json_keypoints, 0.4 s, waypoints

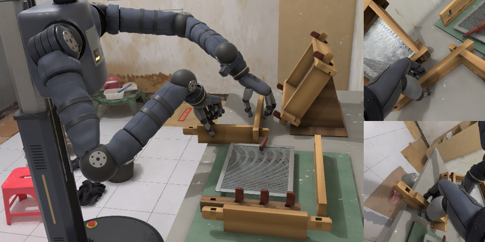R 479 -135 863, 33 -7 -94, 22 98 0, 13, tips 15 24 124, 15 59 127, 7 45 63, -10 42 57, -22 42 52. L 627 -44 865, -1 0 -100, -96 29 1, 30, tips 15 -24 124, 20 -69 125, 4 -69 125, -13 -70 122, -28 -72 109. Camera 472 -1287 1413, -7 91 -41, 100 4 -8
{"right": {"points": [439.1, -125.9, 975.5, 475.7, -150.9, 862.7, 482.9, -118.4, 862.8], "thumb": [15.0, 23.6, 124.4], "index": [15.4, 59.2, 127.4], "middle": [6.6, 44.6, 63.4], "ring": [-10.4, 42.2, 56.6], "little": [-22.2, 41.9, 51.5]}, "left": {"points": [628.4, -43.3, 985.2, 603.1, -36.3, 865.4, 651.2, -51.1, 865.0], "thumb": [14.8, -23.9, 124.0], "index": [20.4, -69.0, 124.8], "middle": [3.8, -69.3, 125.1], "ring": [-12.6, -69.8, 121.6], "little": [-27.7, -71.6, 108.9]}}

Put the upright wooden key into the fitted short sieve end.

{"right": {"points": [439.1, -125.9, 975.4, 474.3, -156.8, 862.6, 484.2, -112.7, 862.7], "thumb": [14.9, 19.4, 125.0], "index": [15.2, 74.0, 125.7], "middle": [6.6, 43.7, 73.8], "ring": [-10.3, 40.5, 64.1], "little": [-21.1, 39.7, 57.6]}, "left": {"points": [628.4, -43.4, 985.2, 603.0, -36.4, 865.4, 651.3, -51.3, 865.0], "thumb": [14.9, -24.0, 124.0], "index": [19.6, -69.8, 124.8], "middle": [3.9, -68.9, 125.1], "ring": [-12.6, -69.4, 121.6], "little": [-27.8, -71.7, 108.7]}}
